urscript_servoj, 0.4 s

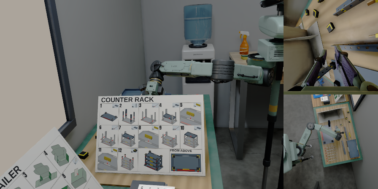R joints -56 107 95 96 113 102 -21, 788 239 110, 16 68 -72, -19 -69 -69, 24. Torso joints 617. Base. Camera 570 1414 627, 19 -92 -33, -98 -18 -7
servoj([-0.9833, 1.8756, 1.6648, 1.6780, 1.9747, 1.7746, -0.3719])
rq_move(204)
set_torso([0.617])
set_base([0.000, 0.000, 0.0000])

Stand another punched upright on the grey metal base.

servoj([-0.8301, 1.8310, 1.7233, 1.5299, 2.0865, 1.8212, -1.0095])
